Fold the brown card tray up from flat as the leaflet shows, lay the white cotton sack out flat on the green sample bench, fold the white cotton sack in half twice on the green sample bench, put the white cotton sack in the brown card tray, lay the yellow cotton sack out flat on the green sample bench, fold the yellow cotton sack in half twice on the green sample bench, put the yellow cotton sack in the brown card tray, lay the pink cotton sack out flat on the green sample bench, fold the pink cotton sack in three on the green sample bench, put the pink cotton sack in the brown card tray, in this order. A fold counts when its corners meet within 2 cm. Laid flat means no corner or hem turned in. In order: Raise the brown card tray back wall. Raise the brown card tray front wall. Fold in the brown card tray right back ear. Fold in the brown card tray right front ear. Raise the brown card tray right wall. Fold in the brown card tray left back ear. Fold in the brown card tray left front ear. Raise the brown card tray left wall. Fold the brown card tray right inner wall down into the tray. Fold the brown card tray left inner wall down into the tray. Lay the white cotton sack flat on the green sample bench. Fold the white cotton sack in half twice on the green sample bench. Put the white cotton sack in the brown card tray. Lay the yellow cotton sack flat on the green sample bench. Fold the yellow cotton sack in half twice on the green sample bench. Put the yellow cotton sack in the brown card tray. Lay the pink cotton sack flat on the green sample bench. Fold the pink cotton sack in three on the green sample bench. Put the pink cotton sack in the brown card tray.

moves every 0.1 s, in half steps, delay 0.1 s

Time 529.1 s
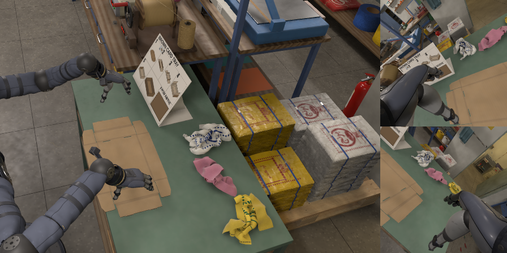C545 R478782448500600500583500556096t515488623i521606624m504606625r487607622l472604602e417736364 L450771555500600500417500444096t515512623i521394624m504394625r487393622l472396602e374773571

hold
B500500502
B500500508
B500500518
B500500527
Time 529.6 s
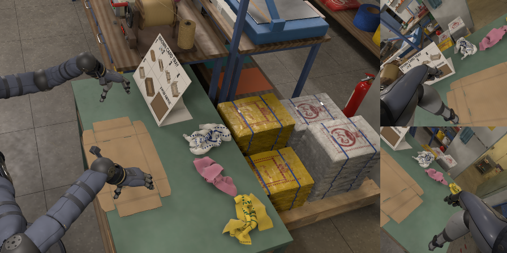C545 R478782450500600500582500557096t515488623i521606624m504606625r487607622l472604602e418736365 L449771557500600500418500443096t515512623i521394624m504394625r487393622l472396602e374773572

R498500505 L498500505 B500500535
B500500542
B500500550
L498500501 B500500556
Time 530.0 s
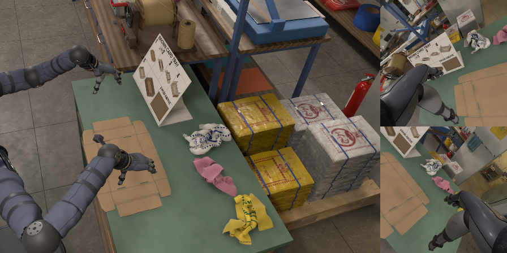C545 R479782468500600500575500566096t515488623i521606624m504606625r487607622l472604602e428736375 L438771571500600500425500434096t515512623i521394624m504394625r487393622l472396602e363773576

B500500562
R499498503 L496500502 B500500568
B500500573
B500500576
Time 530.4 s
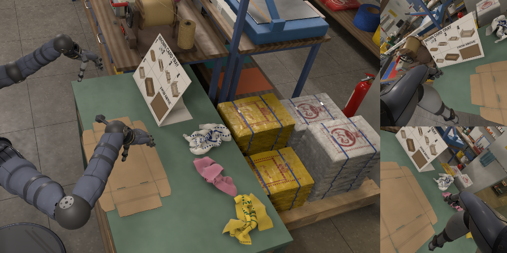C545 R476782497500600500561500579096t515488623i521606624m504606625r487607622l472604602e444735395 L415771590500600500439500421096t515512623i521394624m504394625r487393622l472396602e341773581

B500500578
B500500581
B500500582
R498500501 B500500582
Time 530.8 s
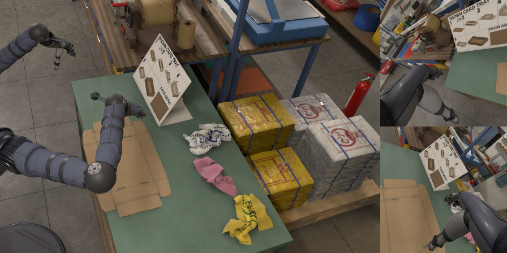C545 R464782532500600500540500592096t515488623i521606624m504606625r487607622l472604602e457735425 L383771608500600500460500408096t515512623i521394624m504394625r487393622l472396602e314773582

B500500582
B500500580
B500500577
B500500573
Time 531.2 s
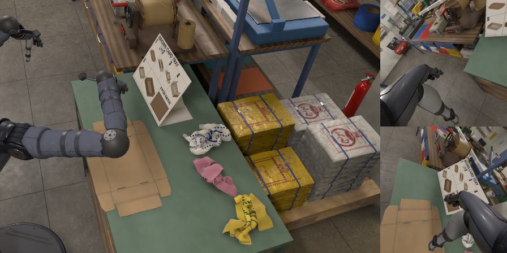C545 R444782564500600500517500599096t515488623i521606624m504606625r487607622l472604602e463735459 L347771618500600500483500401096t515512623i521394624m504394625r487393622l472396602e286773575

B500500569
B500500564
B500500558
R501498497 B500500552
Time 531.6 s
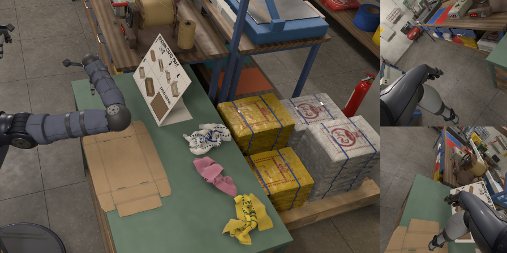C545 R421782586500600500496500600096t515488623i521606624m504606625r487607622l472604602e462735488 L316771619500600500504500400096t515512623i521394624m504394625r487393622l472396602e264773564

L502500499 B500500544
B500500536
R504502498 B500500528
B500500520
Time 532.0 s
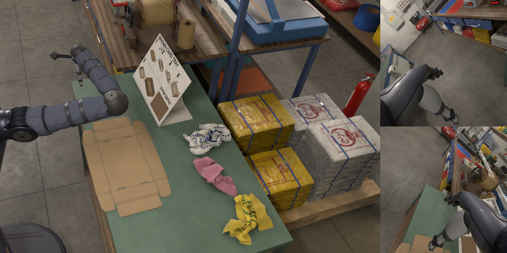C545 R405782597500600500484500599096t515488623i521606624m504606625r487607622l472604602e458735506 L296771616500600500516500401096t515512623i521394624m504394625r487393622l472396602e251773555

L504498500 B500500512
R502498499 B503500504
B514500500
B528500499
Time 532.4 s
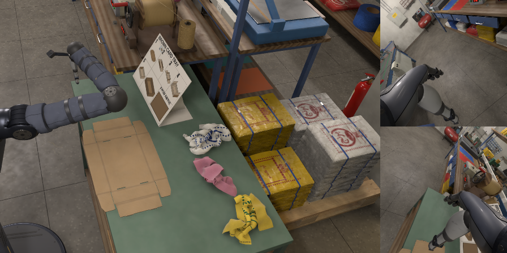C545 R402781599500600500481500598096t515488623i521606624m504606625r487607622l472604602e456736512 L292771616500600500519500402096t515512623i521394624m504394625r487393622l472396602e248773552

B538500500
B539500500
B529500500
hold
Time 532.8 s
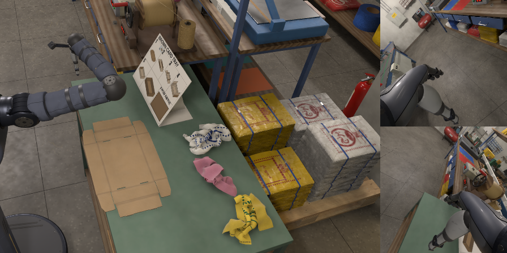C545 R398782617500600499481501598096t515488623i521606624m504606625r487607622l472604602e453736526 L289772633500600499519499402096t515512623i521394624m504394625r487393622l472396602e245773566

B502500496
B499500489
B499500480
B499500473
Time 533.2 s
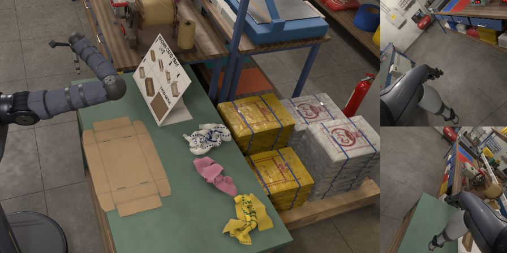C545 R401781614500600501483499598096t515488623i521606624m504606625r487607622l472604602e453736526 L292770632500600500517500402096t515512623i521394624m504394625r487393622l472396602e246773570

R501510515 L500512518 B500500466
B501500460
B501500453
R503496489 L503492489 B500500446
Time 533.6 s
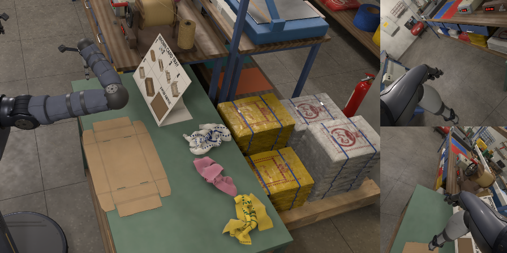C545 R415782607500600499493501600096t515488623i521606624m504606625r487607622l472604602e457736514 L308772637500600499507499400096t515512623i521394624m504394625r487393622l472396602e255773577

B499500440
B499500436
R499502503 B500500432
B500500427
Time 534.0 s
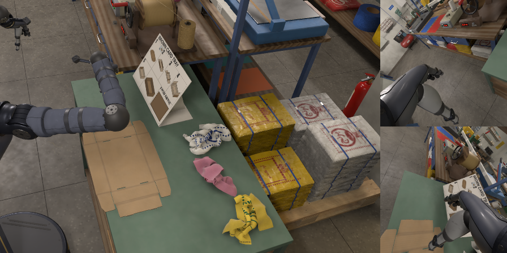C545 R436782586500600500512500599096t515488623i521606624m504606625r487607622l472604602e460736489 L337771636500600500488500401096t515512623i521394624m504394625r487393622l472396602e272773588

B500500424
L502498495 B500500421
R500498496 B500500419
L500500500 B500500417
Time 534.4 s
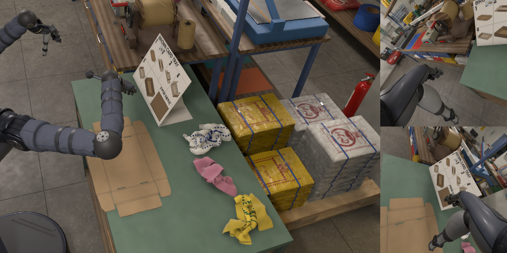C545 R457782557500600500535500594096t515488623i521606624m504606625r487607622l472604602e458736458 L372771628500600500465500406096t515512623i521394624m504394625r487393622l472396602e297773596

B500500416
B500500416
B500500417
B500500418
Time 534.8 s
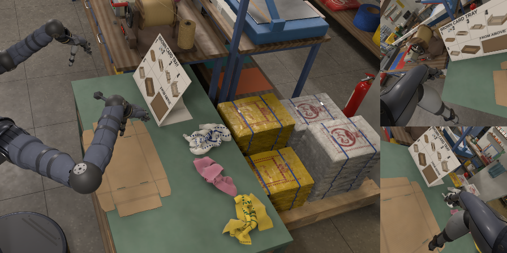C545 R471782521500600500557500582096t515488623i521606624m504606625r487607622l472604602e447736424 L407771611500600500443500418096t515512623i521394624m504394625r487393622l472396602e327773599

B500500420
B500500423
B500500427
B500500430
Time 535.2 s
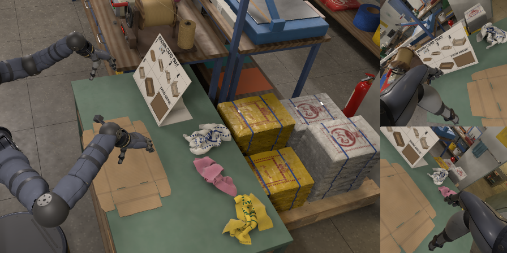C545 R475782484500600500575500566096t515488623i521606624m504606625r487607622l472604602e429736396 L435771587500600500425500434096t515512623i521394624m504394625r487393622l472396602e354773595

B500500435
B500500440
R501500502 B500500446
L497500504 B500500452
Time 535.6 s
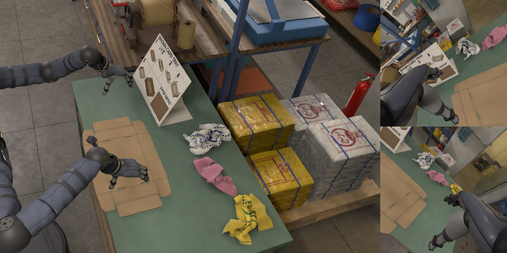C545 R473782455500600500586500550096t515488623i521606624m504606625r487607622l472604602e409736377 L453771564500600500414500450096t515512623i521394624m504394625r487393622l472396602e376773586

R499498503 B500500458
B500500465
R499500503 B500500472
L499500503 B500500480
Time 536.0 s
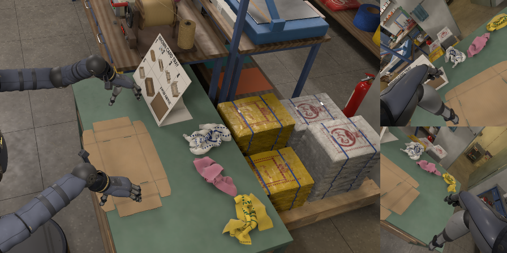C545 R468782437500600500592500540096t515488623i521606624m504606625r487607622l472604602e395736367 L461771548500600500408500460096t515512623i521394624m504394625r487393622l472396602e389773579

B500500487
R499500503
L499500503
hold
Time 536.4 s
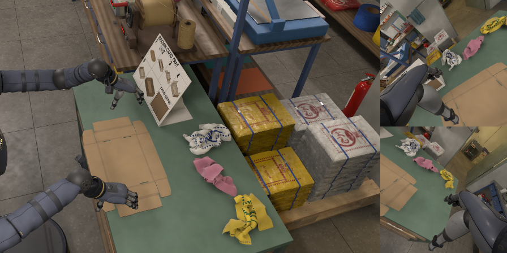C545 R466782433500600500593500536096t515488623i521606624m504606625r487607622l472604602e390736364 L463771543500600500407500464096t515512623i521394624m504394625r487393622l472396602e393773576

hold
hold
hold
R500496500 L500496500
R500486500e500486500 L500486500e500486500
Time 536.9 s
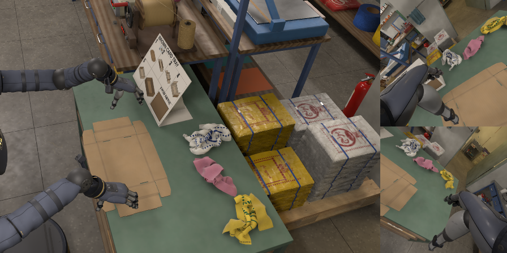C545 R467782433500600500593500537096t515488623i521606624m504606625r487607622l472604602e390736364 L463771544500600500407500463096t515512623i521394624m504394625r487393622l472396602e392773576

R498474501e500474500 L498474501e500474500
R498472501e500472500 L498472501e498472501
R498484501e500482500 L498484501
Re500496500 L500496500
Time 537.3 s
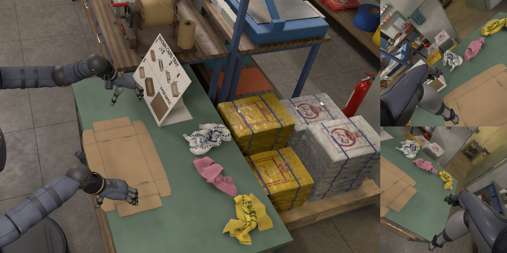C545 R466777433500600500593500537096t515488623i521606624m504606625r487607622l472604602e390732364 L463766544500600500407500463096t515512623i521394624m504394625r487393622l472396602e392768576

hold
hold
hold
R504508516 L501512506e493502513
